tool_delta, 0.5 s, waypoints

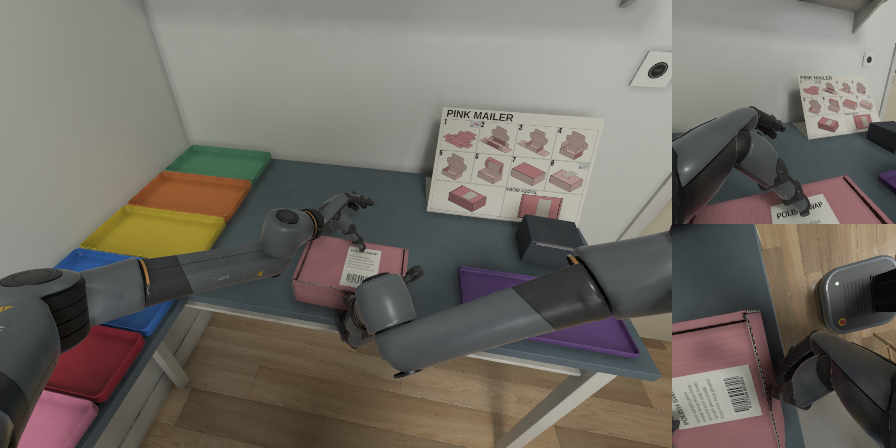R 27 568 384, -41 48 78, 22 88 -42, 11, tips 17 33 124, 25 60 125, 6 60 125, -14 61 121. L 63 490 558, 71 69 15, -13 34 -93, 96, tips 17 11 122, 29 -105 124, 6 -105 125, -18 -105 121. Base. Head 9 41. Camera 1395, 0 66 75, 100 0 0

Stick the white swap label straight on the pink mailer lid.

R503499501t501500499i500499499m500500500r500500499 L500500500500500500499t500500500i500500500m500500500r500500500 B500500500 E500500
